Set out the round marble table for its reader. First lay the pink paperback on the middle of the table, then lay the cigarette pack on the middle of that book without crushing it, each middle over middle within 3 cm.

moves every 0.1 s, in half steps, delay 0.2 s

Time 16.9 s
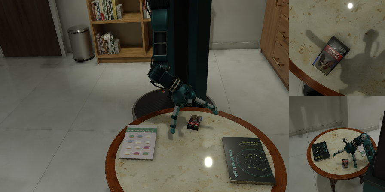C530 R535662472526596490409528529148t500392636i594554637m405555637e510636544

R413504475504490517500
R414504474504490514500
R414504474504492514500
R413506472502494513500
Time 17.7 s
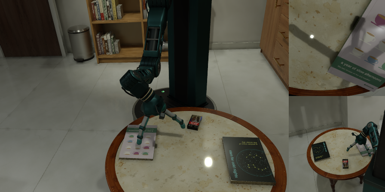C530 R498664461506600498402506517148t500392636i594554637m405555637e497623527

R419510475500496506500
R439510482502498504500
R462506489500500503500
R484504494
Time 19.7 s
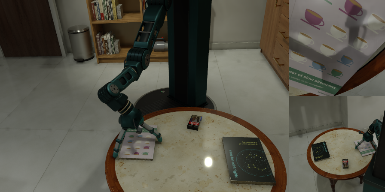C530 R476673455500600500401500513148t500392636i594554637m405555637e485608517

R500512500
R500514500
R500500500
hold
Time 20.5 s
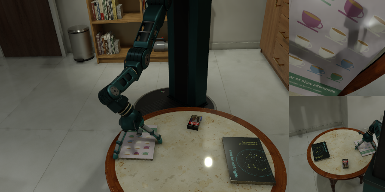C530 R476674454500600500401500513148t500392635i595555637m405555637e485607516

R500500503t500503503i497498502m503498502
R500496503t500509507i492495505m508495505
R500496500t500512510i489493508m511494508
R500496500t500511509i489494508m511494508
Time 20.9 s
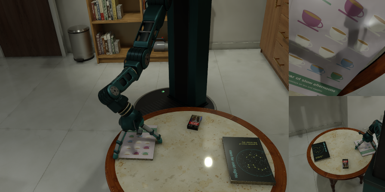C530 R476674455500600500401500513148t500392636i594554637m406554638e485607516

R500496500t500511508i490494508m510494508
Rt500505503i494497505m507496505
R500500500t500501500i494496505m507496505
Rt500504501i494497503m506497503
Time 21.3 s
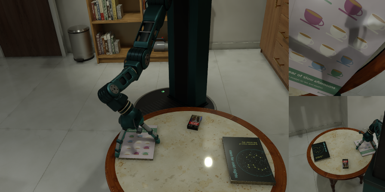C530 R476672455500600500401500513148t500402645i585549644m415549644e485608517

Rt500507503i491495504m509495505
Rm509495504
Rt500508504i491495504m509495505
hold
Ri493496504m508495504
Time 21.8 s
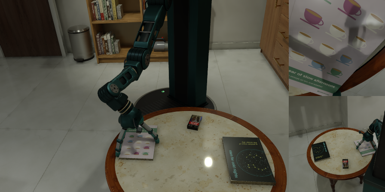C530 R475672454500600500401500513148t500403645i581547647m418547647e485608517

R510504498500502500500
R522504493500506500500
R541504486500510497500
R558504479500516497500i494496503m506496503
R570504474500520500500
R580504471500520500500
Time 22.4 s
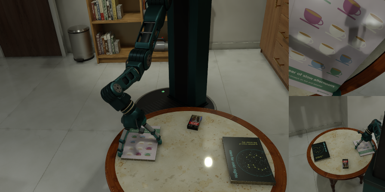C530 R479672453499600500401499517148t500403645i581547647m419547647e488609517

R581504470500520497500i495496503m505496503
R580504471500522497500i495496503m505496503
R580504471498522499500i495495503m504496503
R583504471498522499500i494495503m505495503
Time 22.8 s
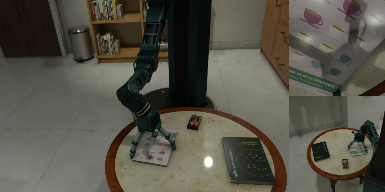C530 R494672447499600500405499531148t500403645i581547647m419546647e496612516

R581504470498520499500i494495503m505495503
R580504471500520497500i495495503m505495503
R576504473500518497500t500509504i495495503m505495503
R569504475498516499500i495495503m504495503
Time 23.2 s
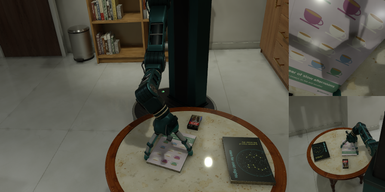C530 R510672441499600500411499545148t500403645i581547647m419547647e505612514

R553504482498512499500i495495503m504495503
R535504488498508499500i495495503m504495503
R517504493i495495503m505495503
Ri495495503m505495503
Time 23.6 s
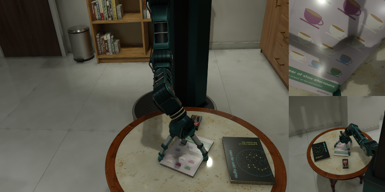C530 R523672436499600500417499555148t500403645i581547647m419547647e512610512

Ri495495503m505495503
Ri495495503m504495503
Rt500507503i496496502m503496502
Rt500502501i499499501m501499501
R502502501t500499500i501500500m499500500
R502498501t500499499i501501499m499501499
R502496501t500498498i502501498m498501498
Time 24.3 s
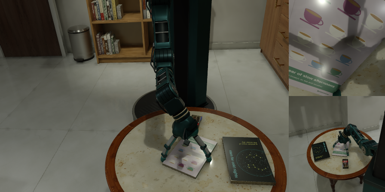C530 R525672436500600500417500556148t500403645i581547647m419547647e513609511

R500488500t500498498i502501498m498501498
R500480500t500495495i506503495m494504494
R498474499t500492493i509505493m490506492
R500474500t500494495m492505494
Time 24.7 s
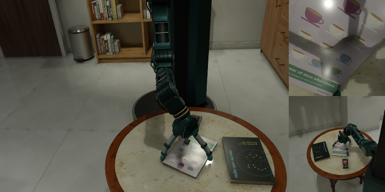C530 R526670436500600500417500556148t500400643i583548645m416548645e513610512

R500482500t500497498
hold
R500500500t500501500i502501499
hold
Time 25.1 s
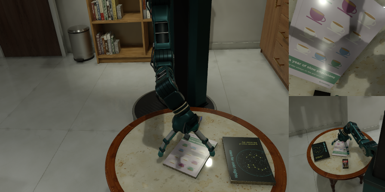C530 R526666436500600500418500557148t500393637i590552640m408553639e513610512

Rt500506504i497498502m503498501
R502496504t500511509i491495507m508495506
R504492511t500511509i489494508m511494508
R507486522t500511508i491495507m510494508
R511482533500498500500t500510506i490494507m511494508
R514482541502496501500t500509506i490494507m510494507
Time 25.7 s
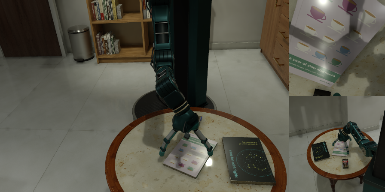C530 R526665437500600500418500557148t500403645i585549644m414550643e513611513

R515486544502494501500t500508504i490494505m510494505
R515490544500494500500t500507502i490494502m510494502
R516492546501494498500t500508501i490494501m509495501
R516492546503494500500t500506500i490494500m510494500
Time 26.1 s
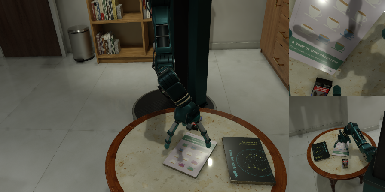C530 R528662444499600499416500554148t500414652i574543652m426543652e514618519

R515494544503494500500t500505500i490494500m510494500
R513496546500494500500t500507500i490494500m510494500
R515498547500492500500t500509500i490494500m510494500
R516498546502492501500t500509500i490494500m510494500
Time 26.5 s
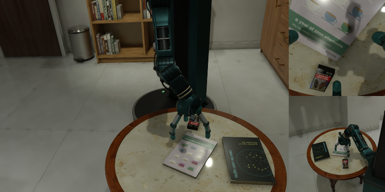C530 R532660454500600500414500551129t500423653i561535653m439536653e515624525

R516498546503494500500t500508500i490494500m510494500
R515500544501494498500t500508500i496498500m504498500
R515500544500494500500t500509500i496498500m504498500
R516502546500494500500t500509500m503498500
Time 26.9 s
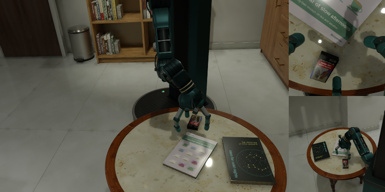C530 R535659463500600500411500546104t500433653i549528653m450529652e517629532

R516502546502494501500t500510500
R515504544503494500500t500501500i495497500m505497500
R514506541i499499500m501500500
R511508533500498500500t500502500
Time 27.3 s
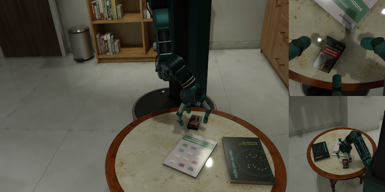C530 R538660473500600499409500542091t500444653i546526653m454526652e518634539

R506504521500498500500i497498500m503498500
Rt500501500i501501500m499501500
Rt500500499i499500500m501500500
Rt500501500i502501500m498501500
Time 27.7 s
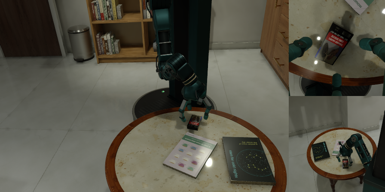C530 R540661480500600500409500541087t500446653i544525653m456525652e518636544

R500500500
R500502500t500502500
R500508500
R500516500
R500526500
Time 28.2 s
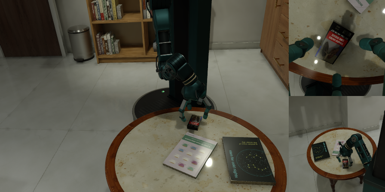C530 R540661480500600500409500540086t500448653i544526653m456526653e518636544

R500532500
R498530499
R498526499
R500518500
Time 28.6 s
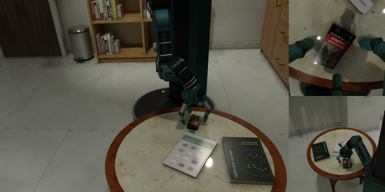C530 R540666480500600500409500540086t500448653i544526653m456526653e518637546

R502510501
R500504500
hold
hold
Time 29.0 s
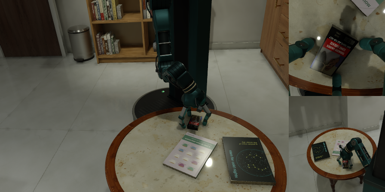C530 R540670480500600500409500540086t500448653i544526653m456526653e518638547

Rt500506500i495497500m505497500
Rt500511500i490494500m510494500
Rt500512500
Rt500512500i490494500m510494500
Rt500502500i497499500m502499500
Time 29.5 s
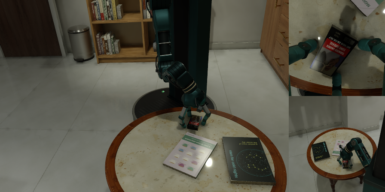C530 R540670480500600500409500540075t500456653i540523653m460523653e518638547

Rt500503499i496497499m504498499
hold
Rt500505499i495497499m505497499
Rt500505499
hold
Rm503498500
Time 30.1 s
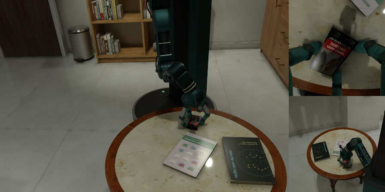C530 R540670480500600500409500540064t500461652i535520652m465520652e518638547

R500496500
R500486500
R498472490
R494458474500502500500
R488458453500506500500
R483468430500510500500i498497499m501498499
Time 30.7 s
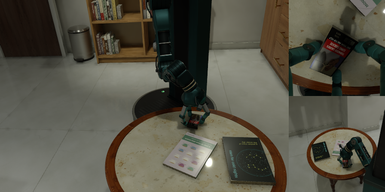C530 R540667479500600500408500540062t500461652i534520652m466519652e518637546

R478480415500512500500i498497499m501498499
R478486409500512500500i498497499m501498499
R476494408500512500500i498497500m501497500
R478500409497512500500i498497500m501497500
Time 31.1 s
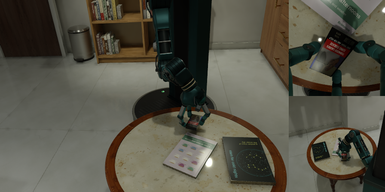C530 R537660466500600500411500546062t500461652i534520652m466519652e517631534

R479506414497512500500i498497500m501497500
R480508422497510500500i498497500m501497500
R484512433497508500500i498497500m501497500
R487518444497508500500i498497499m501497499
